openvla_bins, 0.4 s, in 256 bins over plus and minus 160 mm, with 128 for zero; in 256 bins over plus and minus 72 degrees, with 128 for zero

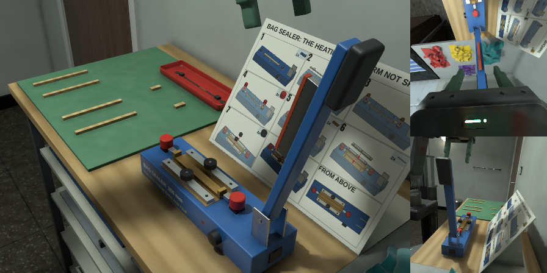R 85 -148 515, 22 94 26, 82 -32 48, 70. Base. Camera 571, 1 -83 -55

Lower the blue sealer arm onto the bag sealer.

163 150 86 124 127 124 161 128 128 128
